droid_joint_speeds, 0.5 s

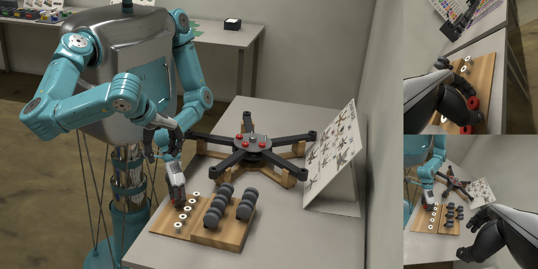R joints 61 57 -31 85 99 -96 -51, 473 -345 369, 0 0 -100, 26 97 0, 46, tips 15 16 125, 23 77 125, 6 77 126. L joints 26 5 -81 90 -8 -67 58, 313 -93 19, 1 0 -100, -88 47 0, 37, tips 15 -21 125, 23 -72 125, 7 -73 125. Torso joints 388. Base. Camera 1126 -1109 941, -51 73 -46, 81 58 2

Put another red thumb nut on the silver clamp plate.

[0.00, 0.00, 0.00, -0.01, 0.00, 0.00, 0.00, 0.52, 0.000, 0.000, 0.000, 0.000, 0.000, 0.000, 0.000, 0.000, 0.000, 0.00, 0.00, 0.00, -0.01, 0.00, 0.01, 0.00, 0.73, -0.001, -0.010, 0.000, 0.000, 0.010, 0.000, 0.000, 0.014, 0.000, 0.000, 0.000, 0.000, 0.000]
